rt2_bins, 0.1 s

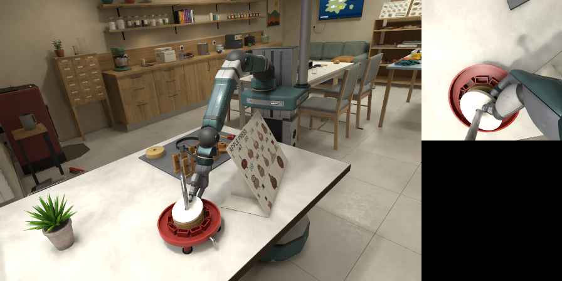R 805 68 96, 89 18 -42, -40 -16 -90, 2, tips 14 32 124, 21 49 125, 6 47 123. Base. Camera 1317 580 656, -72 -56 -42, -58 81 -9

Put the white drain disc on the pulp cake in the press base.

0 128 128 131 128 128 128 255 127 122 132 129 130 129 128 129 128 128 128 128
